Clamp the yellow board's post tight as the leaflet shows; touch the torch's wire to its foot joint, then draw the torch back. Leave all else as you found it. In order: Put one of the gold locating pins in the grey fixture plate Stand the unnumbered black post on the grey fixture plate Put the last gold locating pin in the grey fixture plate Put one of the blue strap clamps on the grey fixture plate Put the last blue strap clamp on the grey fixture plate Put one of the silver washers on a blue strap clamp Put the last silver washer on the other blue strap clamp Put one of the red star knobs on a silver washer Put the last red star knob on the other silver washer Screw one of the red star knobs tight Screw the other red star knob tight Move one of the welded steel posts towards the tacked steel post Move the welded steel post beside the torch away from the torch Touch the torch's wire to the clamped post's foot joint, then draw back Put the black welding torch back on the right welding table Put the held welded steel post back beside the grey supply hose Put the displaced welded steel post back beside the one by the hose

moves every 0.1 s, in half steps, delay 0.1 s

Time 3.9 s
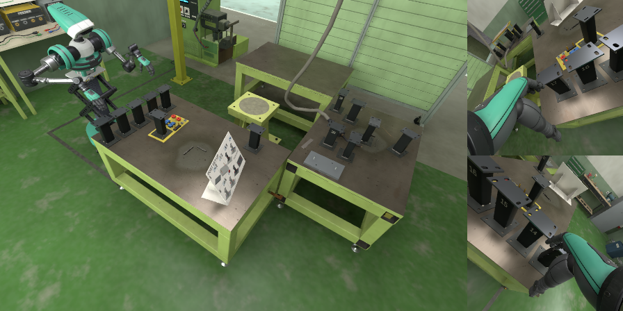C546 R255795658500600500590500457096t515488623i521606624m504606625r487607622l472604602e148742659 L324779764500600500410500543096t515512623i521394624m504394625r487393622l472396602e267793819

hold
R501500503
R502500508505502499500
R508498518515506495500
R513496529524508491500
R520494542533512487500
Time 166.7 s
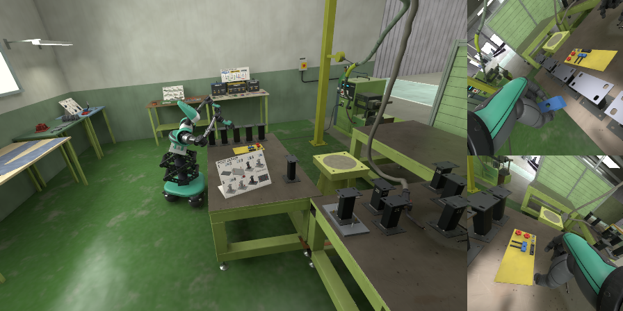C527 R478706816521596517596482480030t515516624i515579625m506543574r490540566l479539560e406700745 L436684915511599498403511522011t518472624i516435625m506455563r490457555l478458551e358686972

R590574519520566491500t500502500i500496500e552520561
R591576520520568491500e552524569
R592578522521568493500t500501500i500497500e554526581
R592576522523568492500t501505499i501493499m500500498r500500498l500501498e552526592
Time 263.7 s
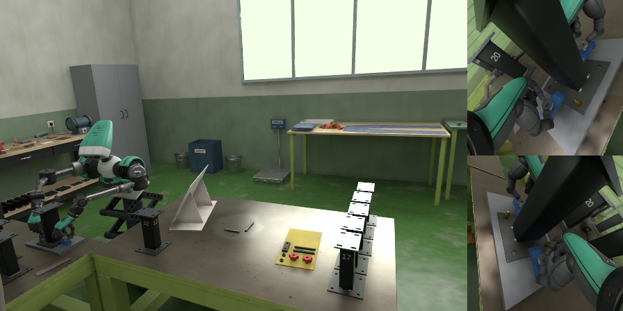C515 R225700643501600497533497406012t518528607i517565609m506544568r490541560l478540554e182647744 L266699624497600498582504557012t517472607i518436608m506455564r490458558l478459552e353646690

R500496503
R500492503
hold
R499496502
Rt499501499i501495498r500500501
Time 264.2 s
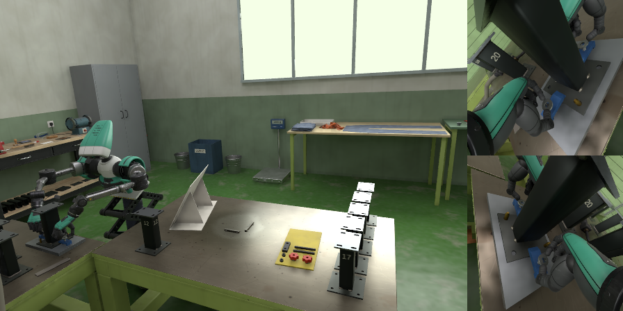C515 R225699643501600497533497406012t518528607i517565609m506544568r490541560l478540554e182647745 L266699624497600498582504557012t517472607i518436608m506455564r490458558l478459552e353646690

hold
hold
hold
R501500498 L498498499
R501502498
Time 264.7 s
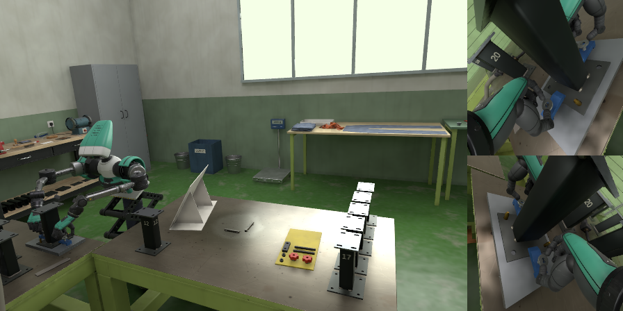C515 R224699643501600497533497406012t518527607i518564609m506544568r490541561l478540554e182647745 L266699624497600498582504557012t517472607i518436608m506455564r490458558l478459552e353646690

R501504498
R500504500
R499502502 L500500500
R499502502 L500502500
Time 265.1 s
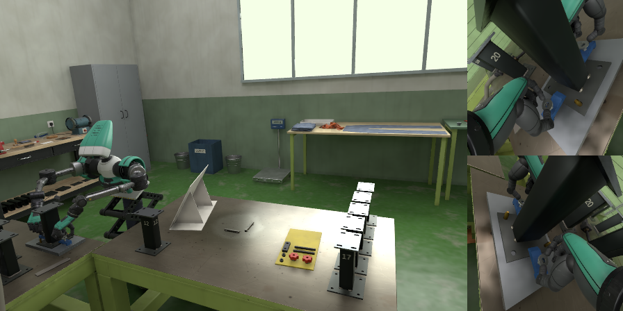C515 R225700643501600497533497406012t518527607i518564609m506544568r490541561l478540554e182647745 L266699623497600498582504557012t517472607i518436608m506455564r490458558l478459552e353646690

R499502502 L500504500
R502502501 L500504500
R500498500 L500498500
R500498500
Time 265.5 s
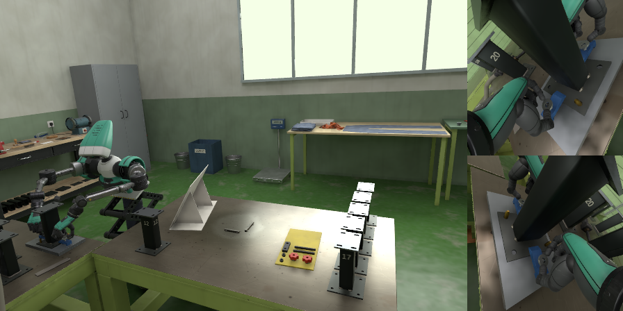C515 R225700643501600497533497406012t518527607i518564609m506544568r490541561l478540554e182648745 L266700623497600498582504557012t517472607i518436608m506455564r490458558l478459552e353646690

hold
hold
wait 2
R502494501 L502494501
R503490503 L503490503
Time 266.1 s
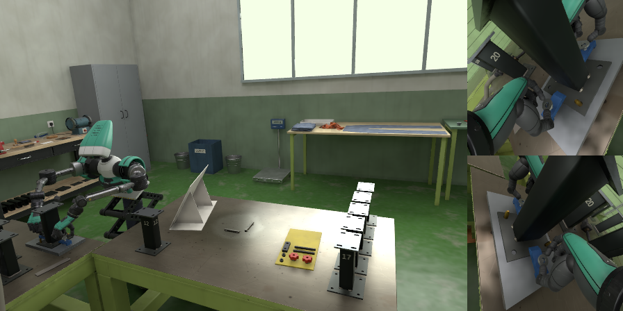C515 R224700643501600497533497406012t518527607i518564609m506544568r490541561l478540554e182648745 L266700623497600498582504557012t517472607i518436608m506455564r490458558l478459552e353646690

R503490503
hold
hold
hold
L500500500
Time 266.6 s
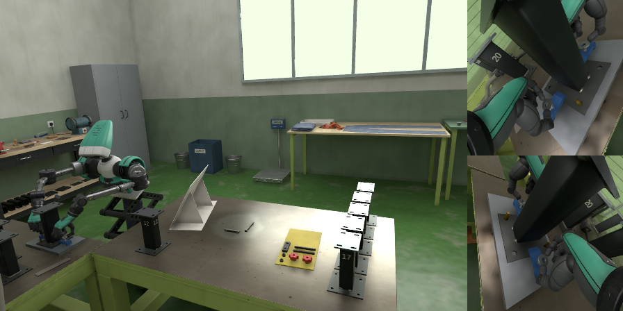C515 R225699643501600497533497406012t518527607i518564609m506544568r490541561l478540554e182647745 L266699623497600498582504557012t517472607i518436608m506455564r490458558l478459552e353646690

R498500499 L500502500
L500504500
R498502499 L500506500
R500502500 L500504500
R500504500 L499502502
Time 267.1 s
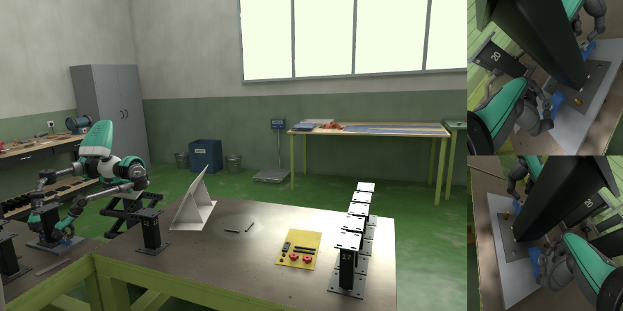C515 R225699643501600497533497406012t518527607i518564609m506544568r490541561l478540554e182647745 L266699623497600498582504557012t517472607i518436608m506455564r490458558l478459552e353646690

R502504501 L499502502
L500504500
R500502500
R500498500 L500496500
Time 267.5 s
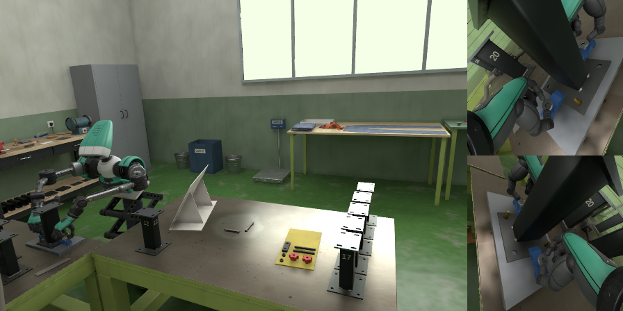C515 R225700643501600497533497406012t517527607i518564609m506544568r490541561l478540554e182648745 L266700623497600498582504557012t517472607i518436608m506455564r490458558l478459552e353647690

hold
hold
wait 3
R500496500 L500494500
R500494503 L499488502
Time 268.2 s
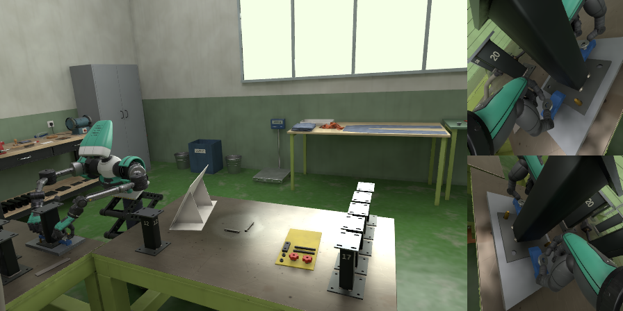C515 R225700643501600497533497406012t517527607i518564609m506544568r490541561l478540554e182648744 L266700623497600498582504557012t517472607i518436608m506455564r490458558l478459552e353647690

R500494503
hold
R500498500 L502500501
hold
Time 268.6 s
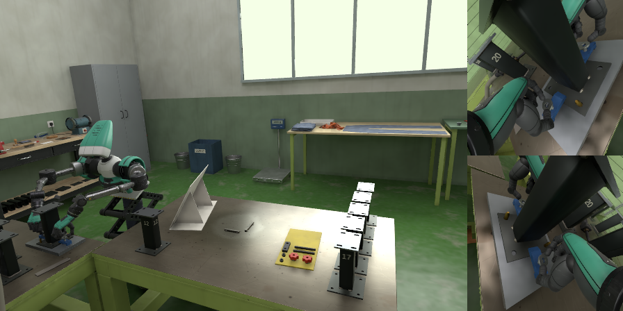C515 R225699643501600497533497406012t517527607i518564609m506544568r490541561l478540554e182647745 L266699623497600498582504557012t517472607i518436608m506455564r490458558l478459552e353646690

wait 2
R503498500 L503500500
R503500500 L503502500
L501504498
R502502501
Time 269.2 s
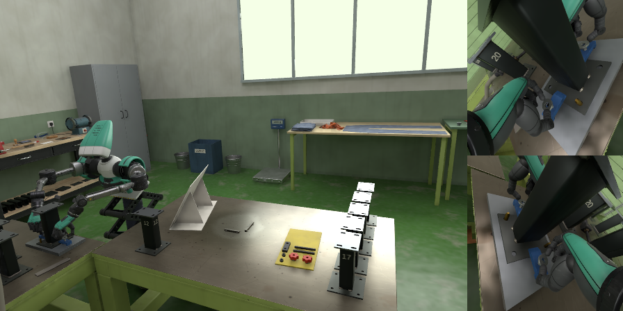C515 R225699643501600497533497406012t517527607i518564609m506544568r490541561l478540554e182647744 L266699623497600498582504557012t517472607i518436608m506455564r490458558l478459552e353647690

R502502501 L498502499
R500504500 L499502502
hold
R500504500 L500502500
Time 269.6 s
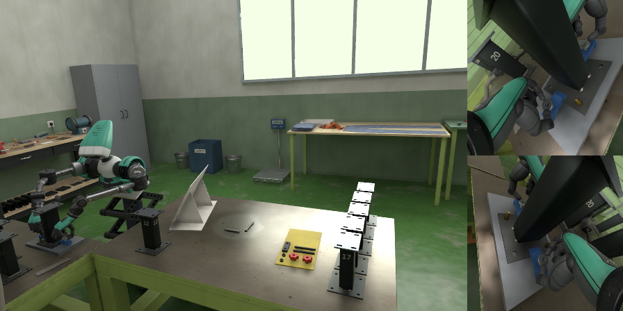C515 R225700643501600497533497406012t517527607i518564609m506544568r490541561l478540554e182648744 L266700623497600498582504557012t517472607i518436608m506455564r490458558l478459552e353647690

R500500500 L500500500
L500498500
Lt500496497i500504499
hold
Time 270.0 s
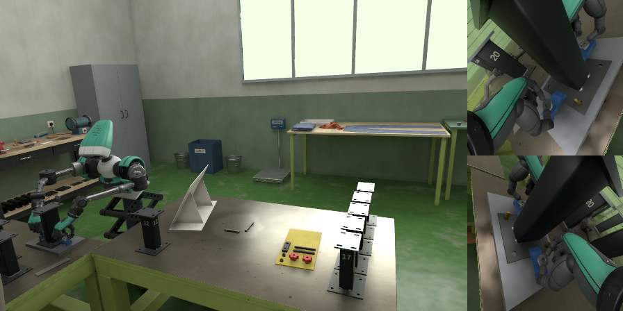C515 R225700643501600497533497406012t518527607i518564609m506544568r490541561l478540554e182648744 L266700623497600498582504557012t517472607i518436608m506455564r490458558l478459552e353647690

hold
hold
R499496502 L500494503
R496492502 L500492503
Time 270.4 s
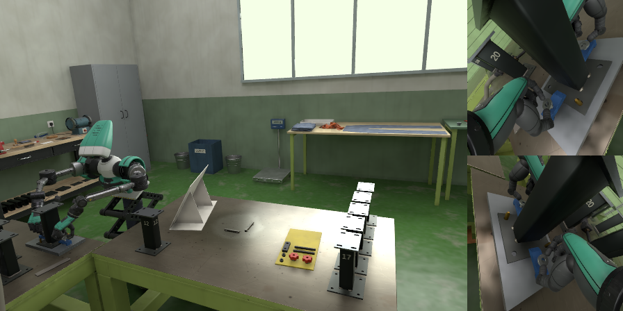C515 R225700643501600497533497406012t517527607i518564609m506544568r490541561l478540554e182648744 L266700623497600498582504557011t517471606i517435609m506455564r490458558l478459552e353647690

R496492502 L500492503
hold
L502498501
Lt500498499i501506497
hold
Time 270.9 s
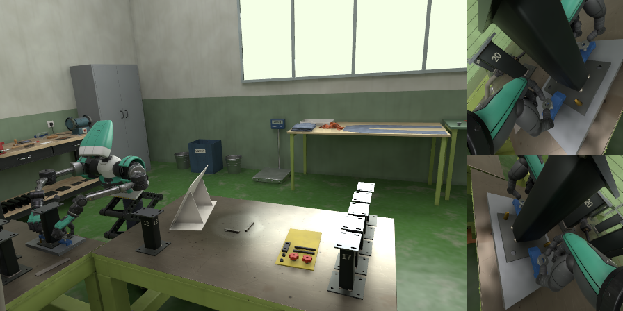C515 R225699643501600497533497406012t517527607i518564609m506544568r490541561l478540554e182647745 L266699623497600498582504557011t517471606i517435609m506455564r490458558l478459552e353647690

hold
L502500501
R499500502
R499502502 L502502501
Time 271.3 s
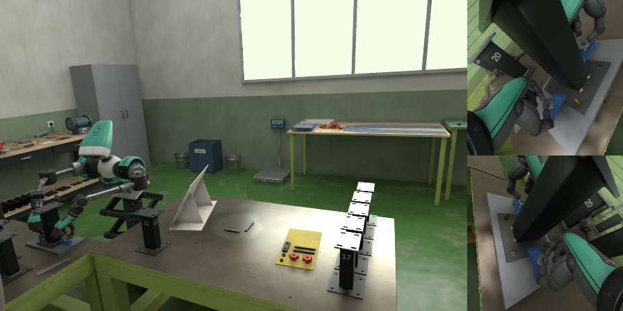C515 R225699643501600497533497406012t517527607i518564609m506544568r490541561l478540554e182647745 L266699624497600498582504557011t517472607i517435609m506455564r490458558l478459552e354647690

L502504501
R502502501 L502504501
R500502500 L502504501
R499504502
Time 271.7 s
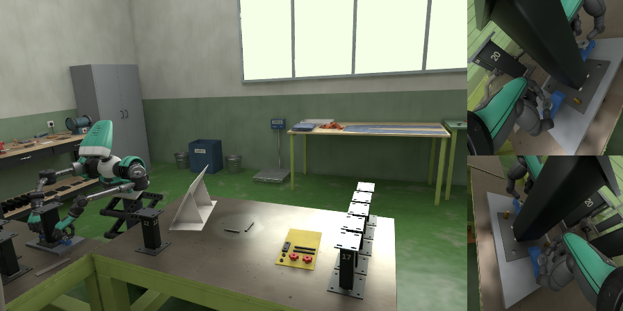C515 R224699643501600497533497406012t517527607i518564609m506544568r490541561l478540554e182648745 L266700624497600498582504557011t517472607i517435609m506455564r490458558l478459552e354647690

L499504502
R500498500 L500498500
hold
hold
